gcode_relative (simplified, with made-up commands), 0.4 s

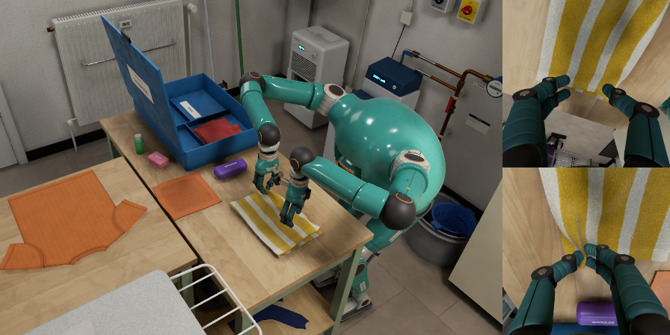R 468 -42 839, 0 0 -100, 98 19 0, 0, tips 0 -11 146, 12 4 146, -12 4 147. L 468 158 890, 0 0 -100, -86 -52 0, 48, tips 0 33 146, 12 -32 147, -12 -32 146. Base. Camera 1048 989 1925, -34 -68 -64, -91 42 4

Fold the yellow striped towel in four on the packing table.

T1 G91 G1 X-10.6 Y-2.6 Z12.4
T1 M100 (thumb) 0.0 -31.2 18.7
T1 M100 (index) 0.0 29.3 13.4
T1 M100 (middle) 0.0 31.6 14.2
T2 G91 G1 X0.0 Y0.0 Z0.0 A0.0 B0.0 C0.0 S47.7
